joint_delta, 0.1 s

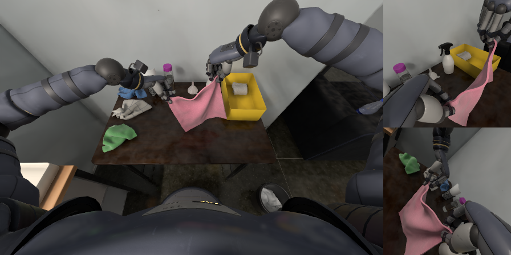R joints 98 46 -83 110 90 -62 -1, 520 -92 1001, 16 -6 -99, 43 90 1, 0, tips 16 44 122, 22 58 125, 4 55 124, -12 52 122, -28 54 110. L joints 77 55 -79 114 81 -47 48, 505 87 919, -19 -48 -86, -93 37 0, 0, tips 15 -37 126, 21 -53 126, 3 -51 127, -13 -47 122, -27 -49 109. Torso joints 603. Base. Head 0 57. Camera 120 0 1300, 54 0 -84, 0 -100 0

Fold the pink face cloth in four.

R498517491533451513609500t501507497i499493497m500498499r500500500l500500500 L535500480519470474531500t501479492i499511496m501507497r500499500l499500500 T499
